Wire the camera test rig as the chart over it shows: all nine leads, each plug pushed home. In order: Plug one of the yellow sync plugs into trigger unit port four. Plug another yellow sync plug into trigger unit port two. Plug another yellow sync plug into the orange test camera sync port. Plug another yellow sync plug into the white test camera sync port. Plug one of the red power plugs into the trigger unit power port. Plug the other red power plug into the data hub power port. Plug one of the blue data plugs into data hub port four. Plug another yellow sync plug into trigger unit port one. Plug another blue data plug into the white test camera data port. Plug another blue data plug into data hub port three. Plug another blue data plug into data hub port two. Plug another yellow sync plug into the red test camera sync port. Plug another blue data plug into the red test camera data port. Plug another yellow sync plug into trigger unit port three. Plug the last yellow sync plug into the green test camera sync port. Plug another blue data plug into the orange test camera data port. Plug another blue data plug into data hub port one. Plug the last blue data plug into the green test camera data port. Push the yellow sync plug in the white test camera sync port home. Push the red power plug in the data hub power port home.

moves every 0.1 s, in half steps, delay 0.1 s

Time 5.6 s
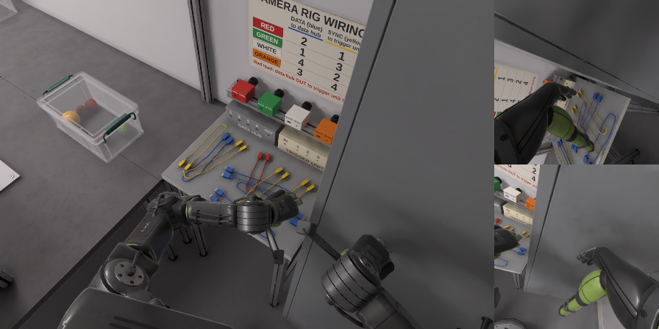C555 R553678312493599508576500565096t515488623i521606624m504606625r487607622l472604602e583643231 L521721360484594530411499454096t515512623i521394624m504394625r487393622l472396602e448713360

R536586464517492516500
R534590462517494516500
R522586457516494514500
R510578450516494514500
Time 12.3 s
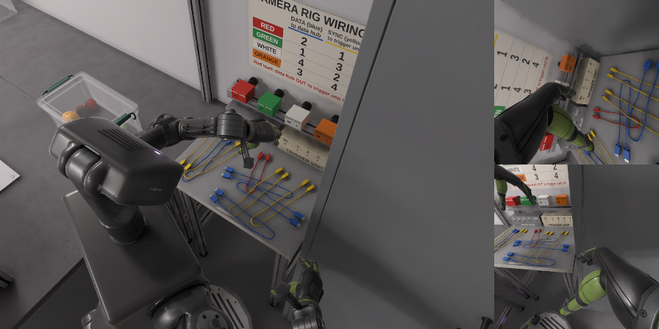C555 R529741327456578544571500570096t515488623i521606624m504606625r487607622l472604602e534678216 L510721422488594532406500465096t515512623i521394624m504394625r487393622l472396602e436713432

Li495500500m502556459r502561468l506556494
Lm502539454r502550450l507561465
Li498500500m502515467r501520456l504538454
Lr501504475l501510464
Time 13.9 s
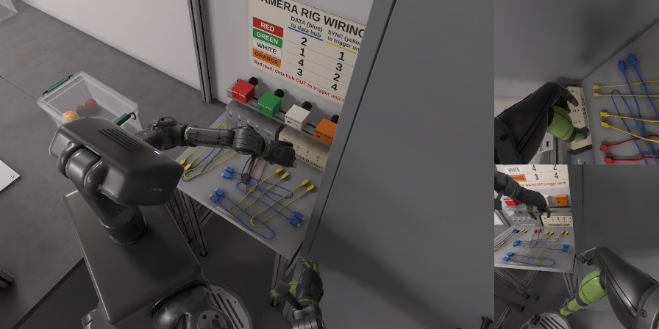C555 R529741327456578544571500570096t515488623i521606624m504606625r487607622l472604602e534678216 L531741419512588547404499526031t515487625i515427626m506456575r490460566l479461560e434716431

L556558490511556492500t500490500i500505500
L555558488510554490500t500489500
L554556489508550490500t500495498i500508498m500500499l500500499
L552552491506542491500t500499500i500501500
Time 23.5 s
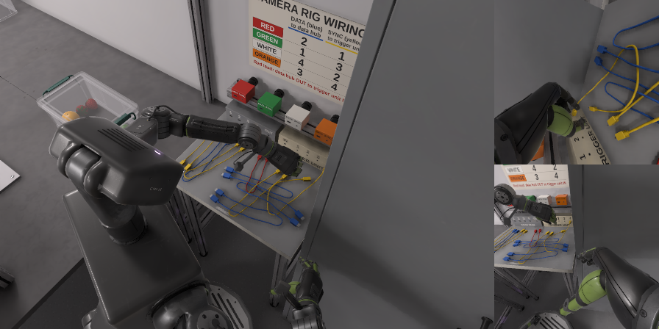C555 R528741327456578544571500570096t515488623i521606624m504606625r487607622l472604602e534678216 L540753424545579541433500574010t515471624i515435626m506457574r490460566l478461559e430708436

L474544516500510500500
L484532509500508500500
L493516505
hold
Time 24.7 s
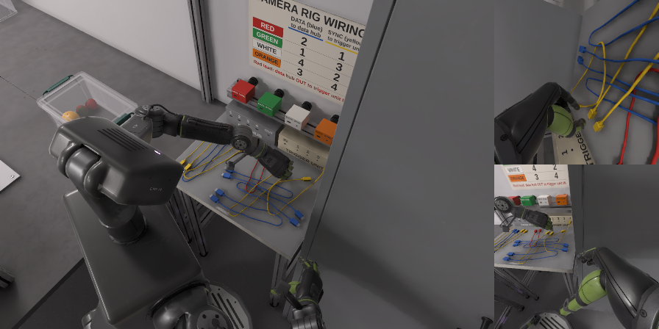C555 R528741327456578544571500570096t515488623i521606624m504606625r487607622l472604602e534678216 L533763428548579537440500580010t515471624i515436626m506456574r490460566l478461559e424707437

hold
L498504501500496500500
L498510501500492500500
L500520500500490500500
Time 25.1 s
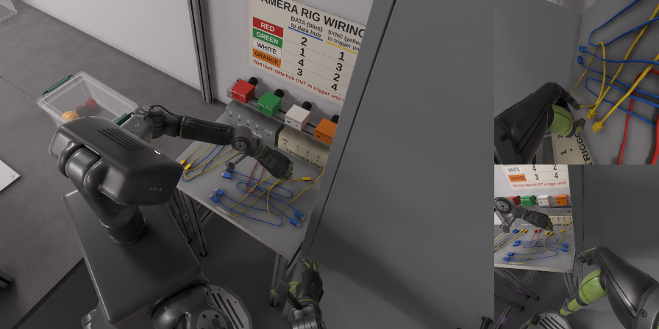C555 R528741327456578544571500570096t515488623i521606624m504606625r487607622l472604602e534678216 L533764427548579538438500578010t515471624i515436626m506456574r490460566l478461559e424708437

L500526500502490499500
L498526501502492499500
L497524500
L497518500
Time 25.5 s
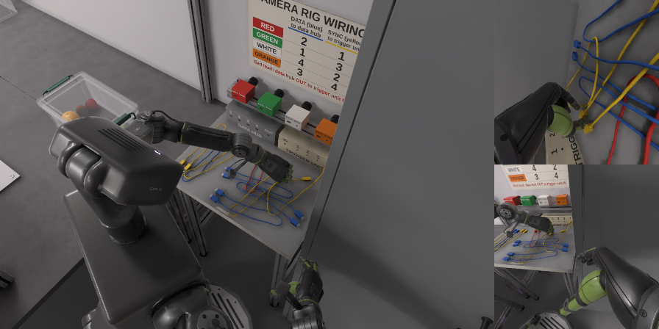C555 R528741327456578544571500570096t515488623i521606624m504606625r487607622l472604602e534678216 L533769428545579541433500574010t515471624i515436626m506456574r490460566l478461559e424711435

L497512500
hold
hold
hold
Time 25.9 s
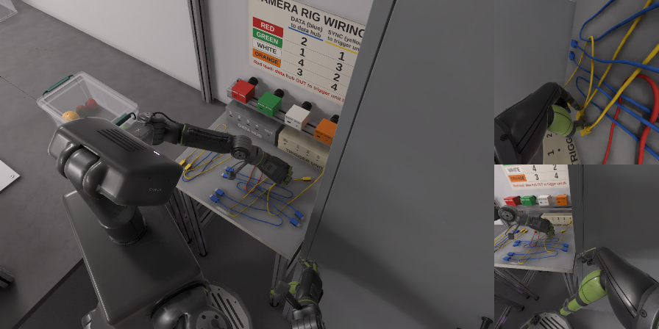C555 R528741327456578544571500570096t515488623i521606624m504606625r487607622l472604602e534678216 L533771428546579541433500574010t515471624i515436625m506456574r490460566l478461559e425712434

hold
Lt500495500i501505500
hold
Lt500495500i501505500
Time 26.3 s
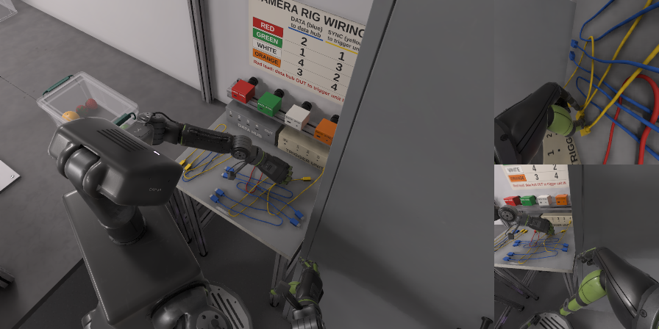C555 R528741327456578544571500570096t515488623i521606624m504606625r487607622l472604602e534678216 L533771427546579541433500574007t515469624i515437626m506456574r490460566l478461559e425712434

L497506502t500495500i501507500
Li501507500
Lt500495500i501508499
Lt500494498i501510497
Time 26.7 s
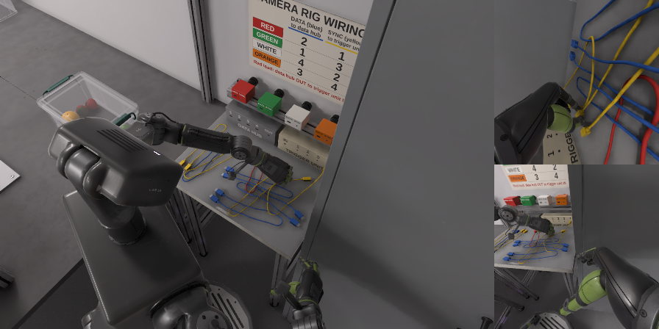C555 R528741327456578544571500570096t515488623i521606624m504606625r487607622l472604602e534678216 L534771427546579541433501575002t515465625i515440627m506456574r490460566l478461559e425712434

Lt501484495i503520493m500500497r500500498l500500498
Lt502475490i505529488r500500497
Lt503473488i506531486m500500497l501500497
L494502502t503474489i506530486m500500497r500500497
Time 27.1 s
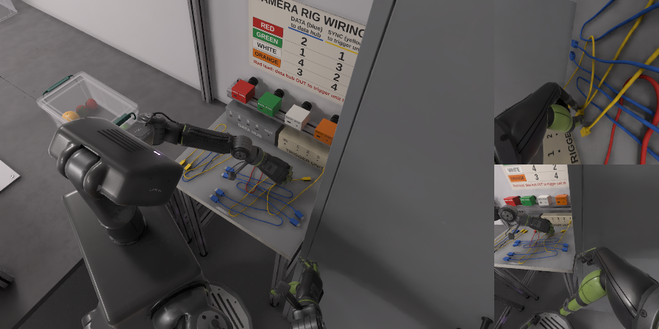C555 R529741327456578544571500570096t515488623i521606624m504606625r487607622l472604602e534678216 L534771427546579541433501575000t515462624i516441627m506456572r490460564l478461557e425712434

L494494502m500500497r500500497l501499498
L497476502500498500500m500500497l501499498
L501448502500494500500t503477491i505527489m500500497r500500497l500500498
L503430500500490500500t502485495i504519493m500500497l500500498
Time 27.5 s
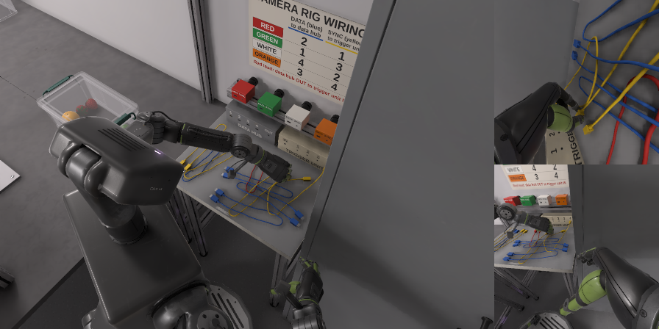C555 R529741327456578544571500570096t515488623i521606624m504606625r487607622l472604602e534678216 L533768428545579541432500574000t515462624i516442627m506456568r490460561l479460555e424712434

L508420501500488500500t502488496i503516495m500500497r500499497l500500498
L519436503500488500500t501487496i502516494m500500497l500499498
L536468506500490500500m500500497l500499498
L547502511500492500500m500499498r499499499
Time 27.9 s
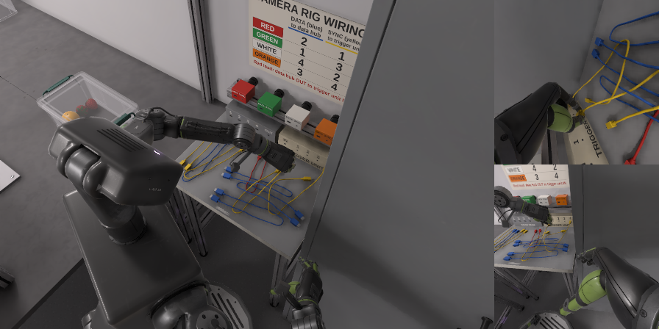C555 R528741327456578544571500570096t515488623i521606624m504606625r487607622l472604602e534678216 L537754429542579545426500568000t515464625i517442627m506456565r490459558l479459552e425709436

L549522517500492500500
L541528520500490500500t503484494i502516494m500499499r500499499l500499499
L529522524502488499500t503481493i502519493r500499499
L519516523502488499500t503479492i503521492
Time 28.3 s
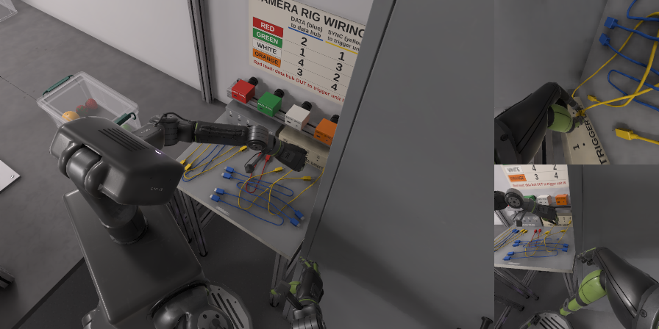C555 R529741327456578544571500570096t515488623i521606624m504606625r487607622l472604602e534678216 L547759433538579548422500562000t514464625i516443627m506455563r490458557l478458551e435713432

L510512518500490500500t503481493i504519493r500499499
L504506509t502486496i502515495
L501500502502498499500
Lt503486495
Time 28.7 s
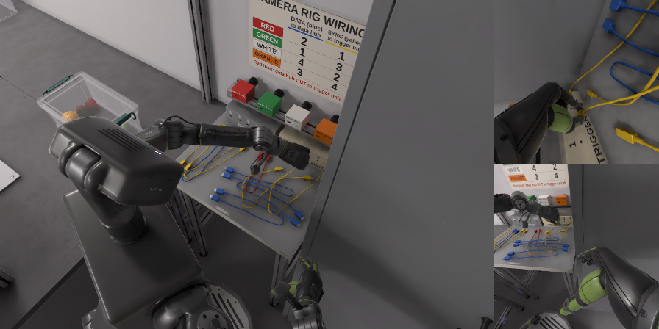C555 R528741327456578544571500570096t515488623i521606624m504606625r487607622l472604602e534678216 L549761436535579550418500557000t514464625i517442627m506455563r490457556l478458550e439714430

L497498500
hold
hold
hold
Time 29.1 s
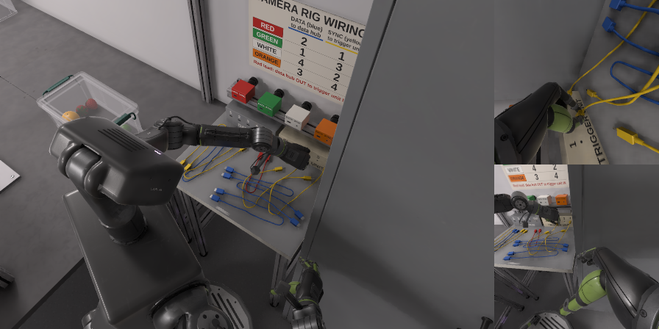C555 R529741327456578544571500570096t515488623i521606624m504606625r487607622l472604602e534678216 L549761436535579551418500557000t515464625i516442627m506455563r490457556l478458550e439715430

L498498501
hold
hold
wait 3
L500498503497494500500
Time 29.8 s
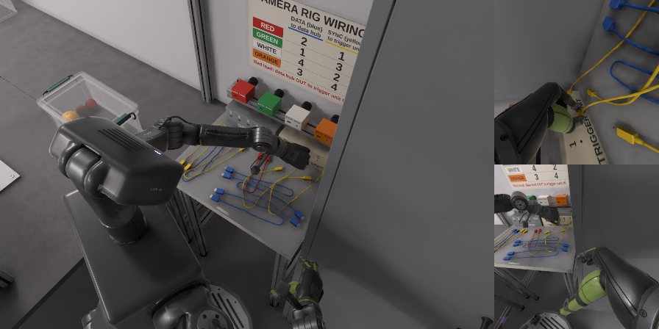C555 R529741327456578544571500570096t515488623i521606624m504606625r487607622l472604602e534678216 L549761436535579551418500557000t515464625i516442627m506455562r490457556l478458550e439715430

L502498506496490501500
L503498508
L505496507
L503496505
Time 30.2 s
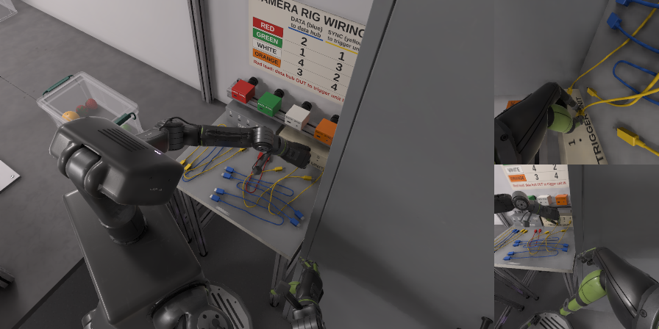C555 R529741327456578544571500570096t515488623i521606624m504606625r487607622l472604602e534678216 L550761437532580550416500554000t515464625i516442627m506455562r490457556l478458550e440715430

L501498504
L502498506t501486495
L504498509
hold
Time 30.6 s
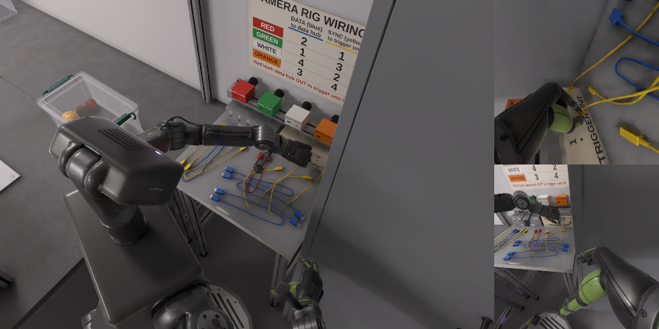C555 R529741327456578544571500570096t515488623i521606624m504606625r487607622l472604602e534678216 L551761439532580550416500554000t515464625i516442627m506455562r490457556l478458550e441714430

L501498504500498500500t501485495i503517494
Lt501482494i504520492
Lt501480493i504522491
Lt501477491i503524489
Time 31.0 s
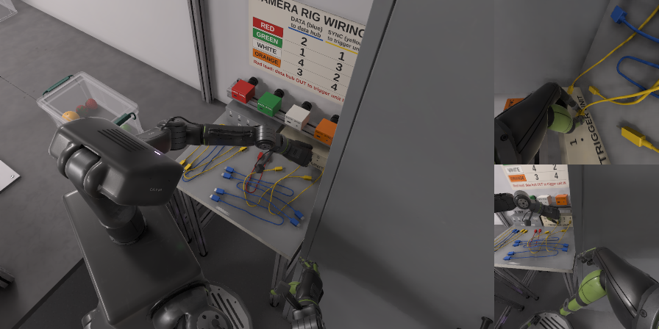C555 R528741327456578544571500570096t515488623i521606624m504606625r487607622l472604602e534678216 L551761439532580550415500553000t515464625i517442627m506455563r490457556l478458550e442714430

Lt502474489i502526488
L501498504t503467485i504532483
L505496511498500501500t503466483i504533482
L508496519498502501500
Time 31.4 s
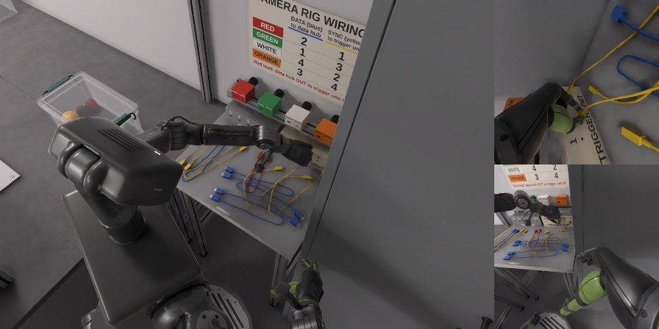C555 R528741327456578544571500570096t515488623i521606624m504606625r487607622l472604602e534678216 L551761439532580550415500553000t515464625i517443626m506455562r490457556l478458550e442714430

L506498523500506500500t504466484
L504498527502508499500
L506500530502506499500
L505500528502504499500
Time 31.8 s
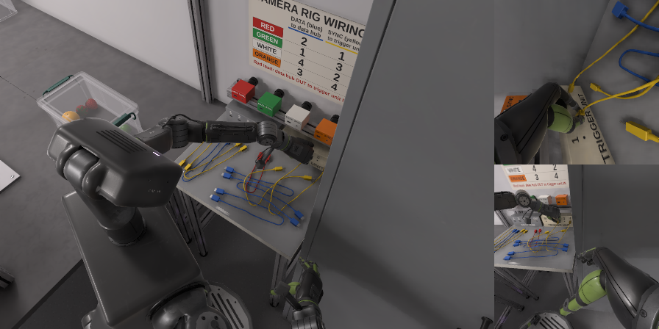C555 R528741326456578544571500570096t515488623i521606624m504606625r487607622l472604602e534678216 L552761441533581548417500556000t516463625i517443626m506455562r490457556l478458550e444712431

L505500528t503467484i506534482
hold
hold
L504502519503494500500
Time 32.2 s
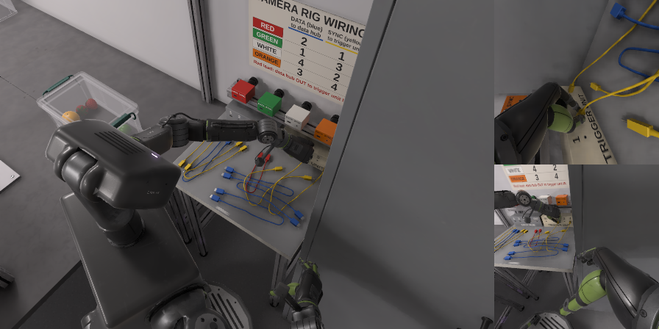C555 R528741326456578545571500570096t515488623i521606624m504606625r487607622l472604602e534678216 L553761442534581547419500559000t518463624i517443626m506455562r490457556l478458550e444711431

L503502505503484500500
L503502498502484499500
hold
L502500503502496499500
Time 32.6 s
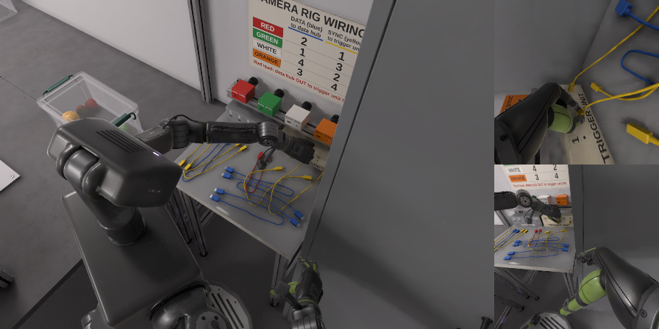C555 R528741327456578544571500570096t515488623i521606624m504606625r487607622l472604602e534678217 L553761441531581550415500553000t516463624i517443626m506455562r490457556l478458550e444713430

L501500504502498499500
hold
Lt502482494i503518493
Lt501500500i500500501
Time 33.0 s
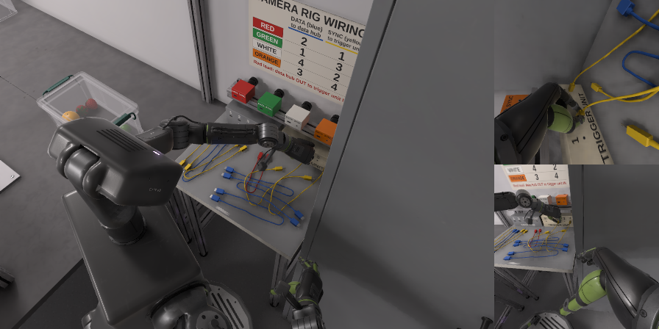C555 R528741327456578544571500570096t515488623i521606624m504606625r487607622l472604602e534678217 L553761441530581551414500551000t516463624i517443626m506455562r490457556l478458550e444713430

Lt500502500i499498500
Lt499504499i499496499
Lt499507499i498491498m500500502r500501502l500501501
Lt499507499m500503504r500502506l501503503
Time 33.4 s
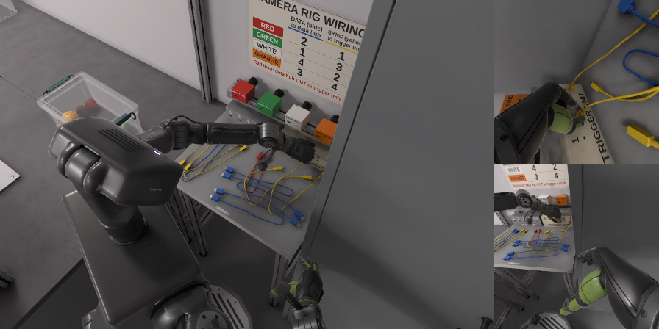C555 R529741327456578544571500570096t515488623i521606624m504606625r487607622l472604602e534678216 L553761442530581551414500551004t516467625i517441627m506455563r490457556l478458550e444713429

Lt499503500i498495500m500501505r500501504l500502504
Li499500500m500501507r500501503l501502506
L494494495t500498500i500502500m500500506r500501505
L489488488m500499504l501500504
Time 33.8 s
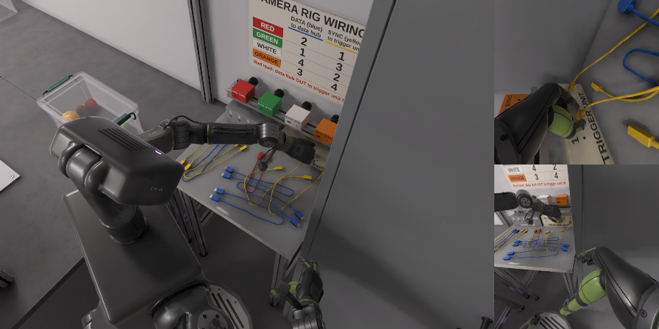C555 R529741327456578544571500570096t515488623i521606624m504606625r487607622l472604602e534678216 L553761442530581551414500551012t515472624i515433626m506457568r490459560l478461555e444713429

L485482479500502500500t500499500m500500502r500500504l500500502
L481480472500508500500m500500502l500500502
L479482471500518500500m500500502
L482488474500528500500m500500502
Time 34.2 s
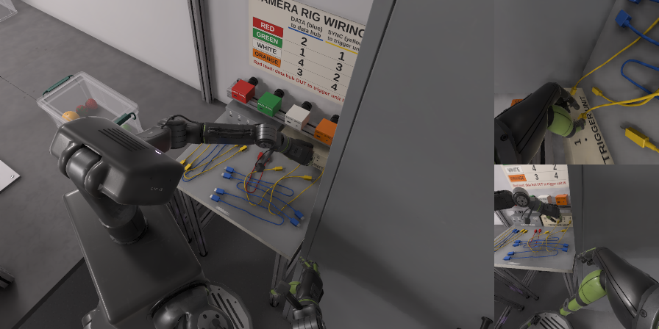C555 R529741327456578544571500570096t515488623i521606624m504606625r487607622l472604602e534678216 L551758437532581550416500553010t515471624i515435625m506457572r490460565l479461559e441713431

L486490480502534499500t499496500i500505500
L492492481500536497500
L499494484500538500500t500496500i501505500
L505496487500538500500t501496500i501505500
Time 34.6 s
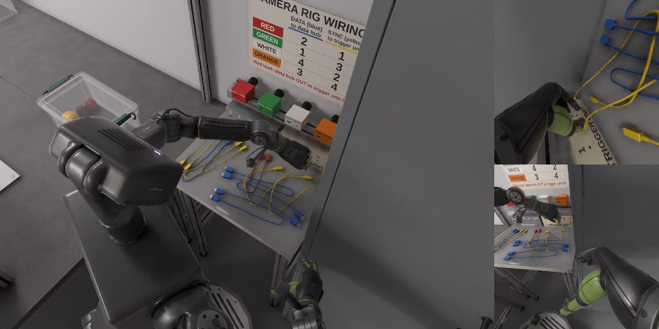C555 R528741327456578544571500570096t515488623i521606624m504606625r487607622l472604602e534678216 L548756432543580542431500572005t515468624i515438626m507457574r490460566l479461560e438709434

L511494488499538498500t500496500i500505500
L515494487499538498500i500505500
L516500489502538499500t500496500i501505500
L512514489502536499500t500496500i501505499
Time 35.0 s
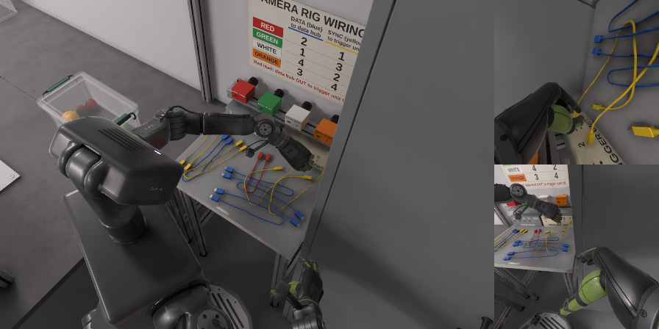C555 R529741327456578544571500570096t515488623i521606624m504606625r487607622l472604602e534678216 L551756429554580528454500589000t515464624i516444626m507457574r490460566l479461560e442707434

L507522493500532497500t500496500
L505524497499524498500t500496500i500502500
L503518498500514500500t500497499i500502499
Lt501487495i502514495m500500498r500500499l500500498
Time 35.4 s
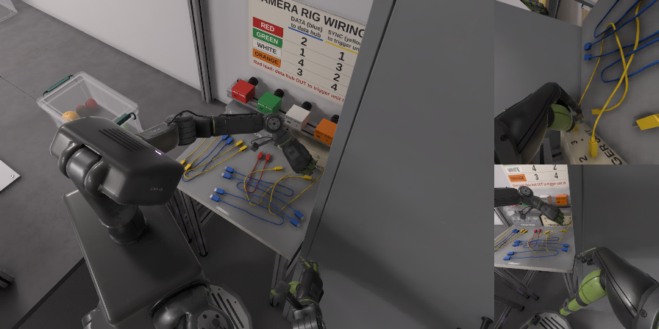C555 R529741327456578544571500570096t515488623i521606624m504606625r487607622l472604602e534678216 L554760427560579514476501597000t515460625i517447626m507457574r490460566l479461560e450710430

Lt503476489i505525488m500500497r500500497l501500497
Lt504469484i506531483m500500497
Li507531483m500500497r500500497l501499497
L498506501500502500500t505472486i506529484m500500497r500500497
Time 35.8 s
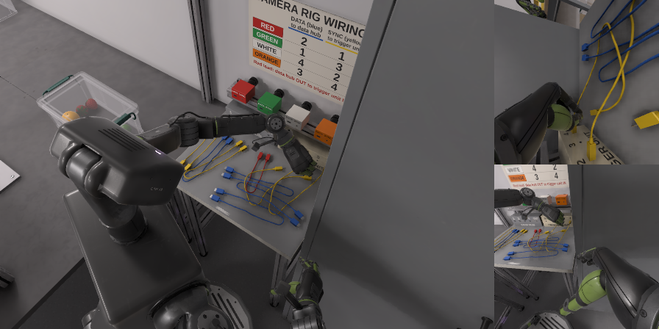C555 R528741327456578544571500570096t515488623i521606624m504606625r487607622l472604602e534678216 L554761427560579513478500598000t514458624i517450625m507457572r490460563l479461557e451710429

L498518501500508500500t505473487i505527485m500500497l500500498
L497526500500508500500t506474488i506526486m500500497r500500497l500500498
L498526501i505525486m500500497l500500498
L497520500t505478490i504522489m500500499
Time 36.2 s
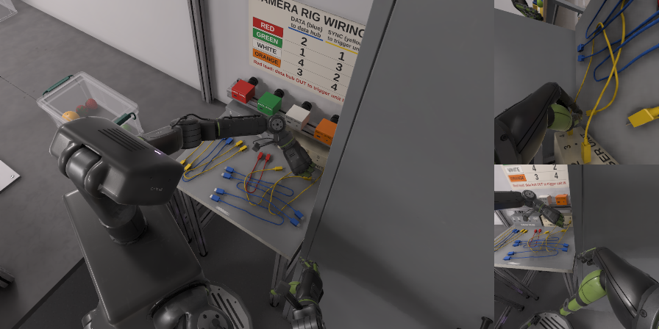C555 R529741327456578544571500570096t515488623i521606624m504606625r487607622l472604602e534678216 L554765427560579511482500598000t512458623i517451625m507457568r491460560l479461554e453711427

L497510500t504492496i502507496m500500503r500500502l500500502
L497502500t502509500i498487501m500500506r499500506l500499504
Lt502515501i498483501m500500506l500501505
L497500500i498485500m500500505l500501504
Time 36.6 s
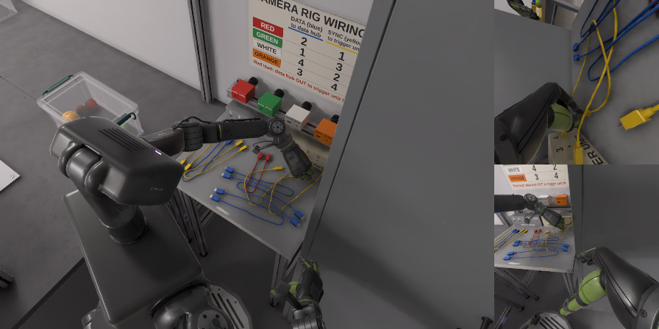C555 R529741327456578544571500570096t515488623i521606624m504606625r487607622l472604602e534678216 L554768427560579511482500598000t514459623i518448625m507457570r490460561l479460555e454712426

L497504500i499492500r500500502
L498508501
L500512500t500502500
L500514500
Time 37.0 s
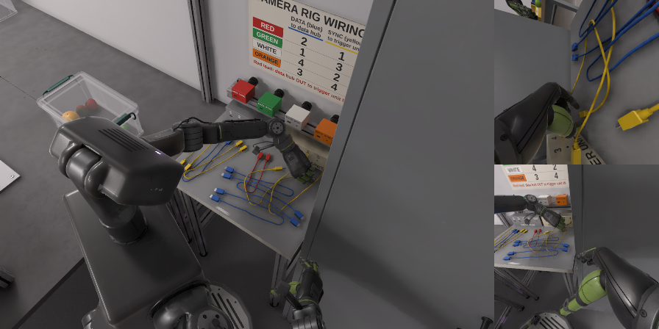C555 R529741327456578544571500570096t515488623i521606624m504606625r487607622l472604602e534678216 L554769427560579511482500598012t515472624i515434625m507457575r490460565l478461559e454712426

L497512502
L496508501
hold
hold
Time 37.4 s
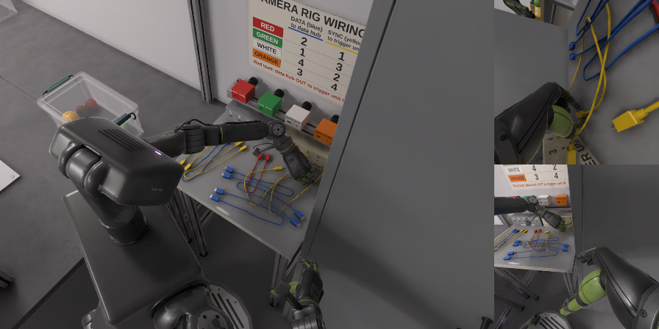C555 R529741327456578544571500570096t515488623i521606624m504606625r487607622l472604602e534678216 L554771427560579511482500598013t514474624i515434625m507457575r490460566l478461559e455713425

Lt501495500i500505500
hold
Lt501495500i501505500
L491500504t501495500i501507500
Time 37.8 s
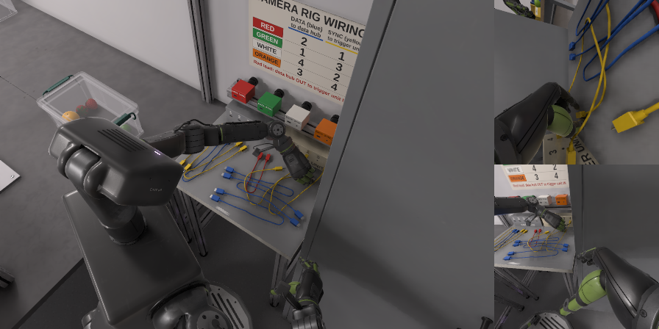C555 R528741327456578544571500570096t515488623i521606624m504606625r487607622l472604602e534678216 L554771426560579511482500598010t514471624i515435626m507457575r490460566l478461559e455713425

L483494507i501507500
L465486510t500496500i501508499e463494524
L455482509t500496500i501508499
L466486507t501491497i502511496m500500499
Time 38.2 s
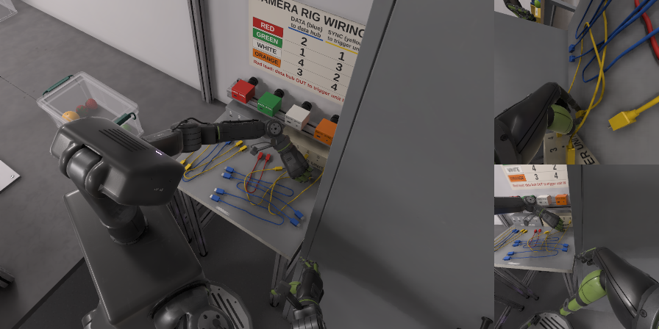C555 R529741327455578544571501570096t515488623i521606624m504606625r487607622l472604602e534678216 L551770428560579511482500598003t515467625i516441626m507457575r490460566l478461559e451713427

Lt502481493i503520492m500500497r500500497l501499498
Lt503472489i505528487
Lt503473489m500500497r500500497l501499497
Lm500500497r500500497
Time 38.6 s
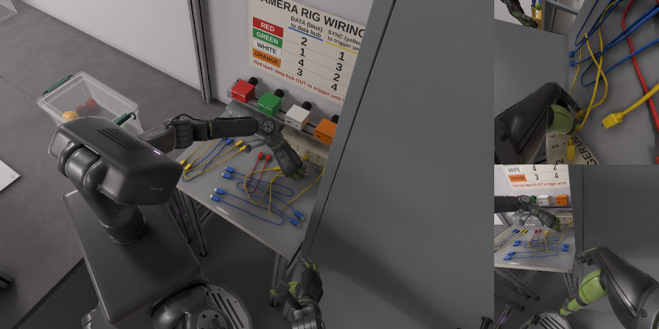C555 R528741327456578544571500570096t515488623i521606624m504606625r487607622l472604602e534678216 L547769428560579511482500598000t515465624i516443626m507457573r490460564l479461558e447712429

Lm500500497l500500498
Lm500500497r500500497l500500498
L497496500
Lm500500497r500499497l500499498
